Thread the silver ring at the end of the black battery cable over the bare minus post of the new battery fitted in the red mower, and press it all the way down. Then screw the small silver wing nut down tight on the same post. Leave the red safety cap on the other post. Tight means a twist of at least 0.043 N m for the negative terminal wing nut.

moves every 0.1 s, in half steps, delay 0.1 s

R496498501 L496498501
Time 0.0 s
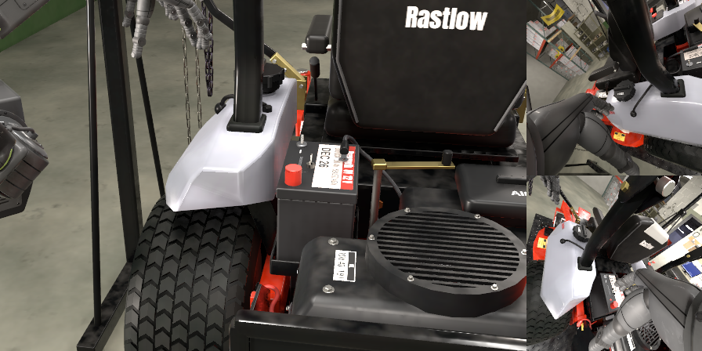C527 R465565483500600500580500560081t513490603i518589604m503589605r489590602l476588586e403559423 L447571556500600500420500440081t513510603i518411604m503410605r489410602l476412586e362539580

R505504505500504500500t500506501i500494501m500494500r500494500l500496502
R522512511500508500500t500511501i500489501m500488500r500488500l500491504
R546528519500518500500t500512501i500487501m500488500r500488500e528490511
R574542530500526500500t500512500i500489500m500488500r500489500l500495502e545486519 L496500501
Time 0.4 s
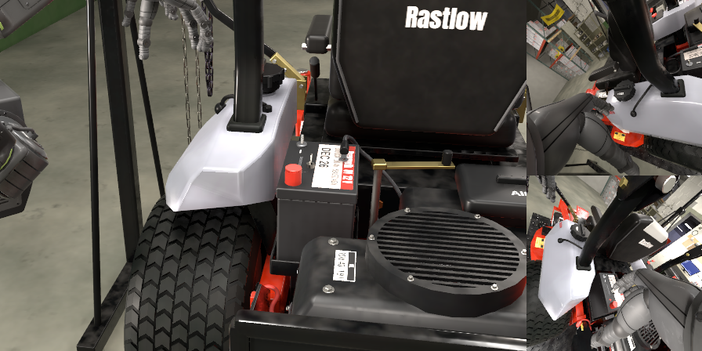C527 R467566484500600500582500558070t513498605i518580606m503581605r490581602l476581589e403558423 L447571556500600500420500440081t513510603i518411604m503410605r489410602l476412586e362539580

R595554538499534498500t500511500i500489500m500488500r500488500l501493502e565484526
R609562543499540498500t500511500i500490500m500488500r500488500l501489502e573478538
R616566545499542498500t500507500i500498500m500499500r500494500e582480544
R618566547499542498500t501523496i500490499m500495499r500496500l500493500e587482553
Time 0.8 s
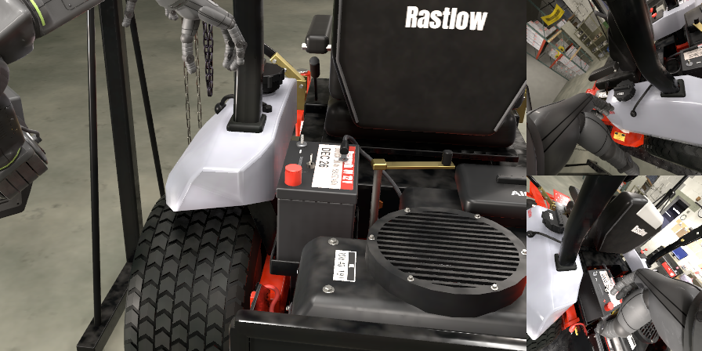C527 R483574489499600500591501541043t513511605i518567606m503566605r490566602l477571591e412556427 L447571556500600500420500440081t513510603i518411604m503410605r489410602l476412586e362539580

R619566549501542498500t500502500i500497500m500497500e595488559
R619568549501544498500t501510498i500491499m500493499e600496564
R620568546501544496500t500492501i500502500m500499500e602500570
R620568546501544496500e603508576
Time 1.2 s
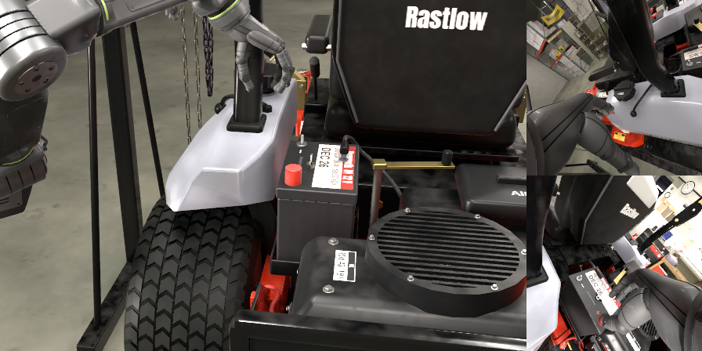C527 R502585497499600500598501519026t513522603i518560605m503562605r490564602l477566591e427553437 L447571556500600500420500440081t513510603i518411604m503410605r489410602l476412586e362540580

R620570546501542496500e605518581
R619572549501542496500e603526588
R609578549501536498500e600538585
R596586549501526498500e589544577
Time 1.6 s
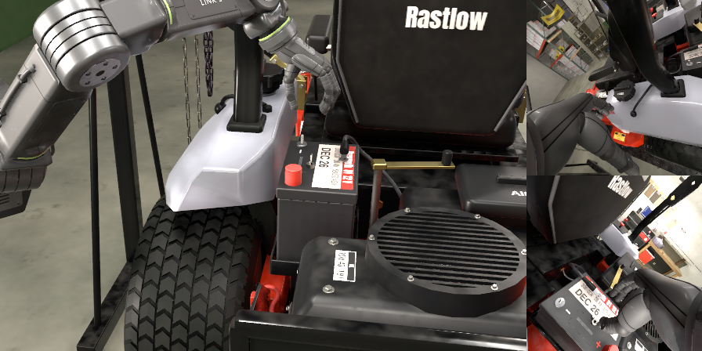C527 R522596504499600500600501496035t513516604i518564605m503563605r490564602l477566591e443555450 L447571556500600500420500440081t513510603i518411604m503410605r489410602l476412586e362539580

R576582544e576550558
R555572535e557546543
R532550525e538532527
R514528513e521518515
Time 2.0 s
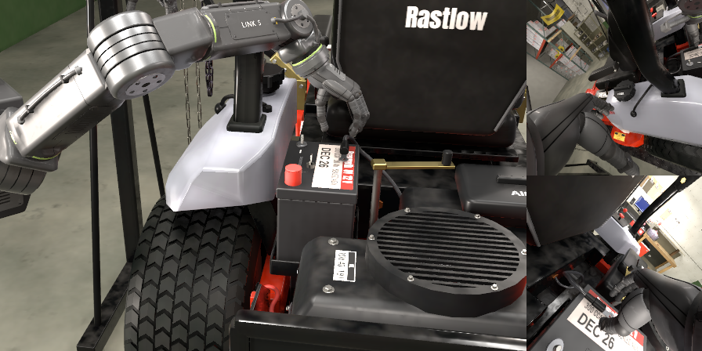C527 R534609511499600500599501487035t513515604i518564605m503563605r490564602l477566591e455561460 L447571556500600500420500440081t513510603i518411604m503410605r489410602l476412586e362539580

Re510508508
hold
hold
hold
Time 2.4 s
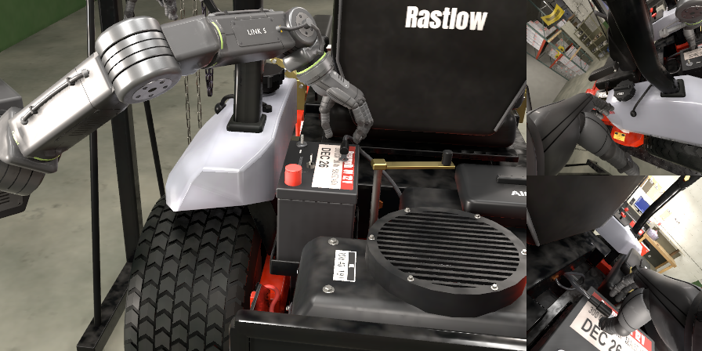C527 R536611512500600500599500487035t513515604i518564605m503563605r490564602l477566591e458563462 L446571556500600500420500440081t513510603i518411604m503410605r489410602l476412586e362539580

hold
hold
hold
R492494500
hold
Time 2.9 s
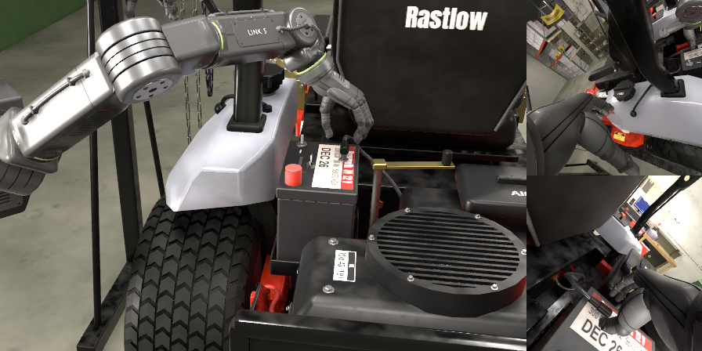C527 R536611512500600500599500487035t513515604i518564605m503563605r490564602l477566591e458563462 L447571556500600500420500440081t513510603i518411604m503410605r489410602l476412586e362539580

hold
hold
hold
R501514498
R505528497
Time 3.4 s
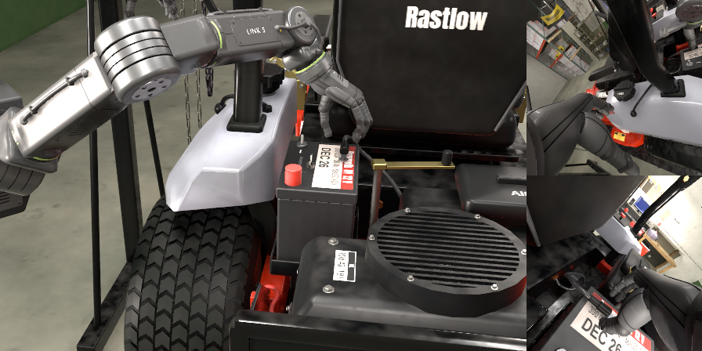C527 R535611512500600500599500487035t513515604i518564605m503563605r490564602l477566591e457563462 L447571556500600500420500440081t513510603i518411604m503410605r489410602l476412586e362539580

R505536497
R503534497e514520498
Re512518497
R498512501
